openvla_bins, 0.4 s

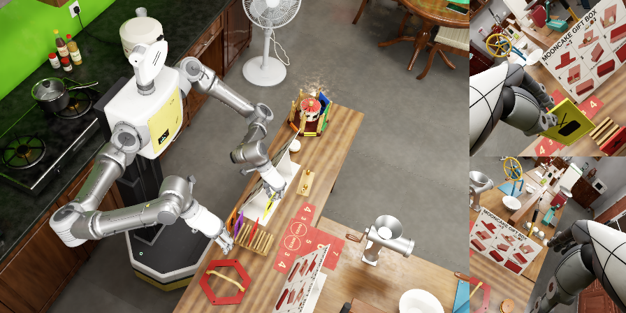R -71 252 1380, -1 60 80, 89 37 -26, 104, tips 9 -10 133, 25 112 135, 6 113 135, -11 113 131. L 155 166 1805, 0 61 79, -79 -49 37, 0, tips 17 -41 134, 25 -58 136, 7 -57 135, -11 -45 62. Base. Camera 1898, 1 -60 -80

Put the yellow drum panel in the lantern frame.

128 127 128 128 128 128 255 128 128 128 128 128 128 128 128 128 128 128 128 161 75 140 126 164 174 0 128 128 128 128 128 128 128 128 128 128 126 127 128 128 128
